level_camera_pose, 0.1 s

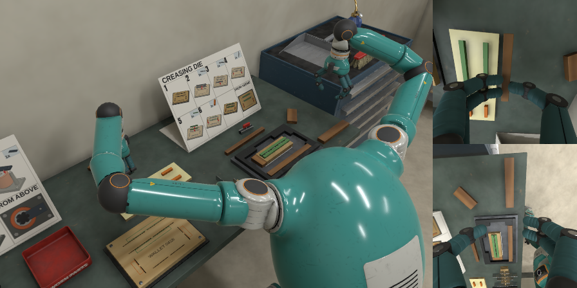R 409 708 1090, 0 100 0, 68 0 -74, 57, tips 0 -38 136, 12 36 137, -12 36 137. L -315 841 826, -1 100 0, -71 0 71, 7, tips 0 14 129, 12 -11 131, -12 -11 131. Base. Camera 921, 0 66 75, 100 1 0
R602677523500600500568500426057t500500500i500500500m500500500 L421710457499600500429500571007t500500500i500500500m500500500 B500500500

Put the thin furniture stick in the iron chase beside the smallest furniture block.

L432710459500600500448500586000t500494496i500505497m500505497
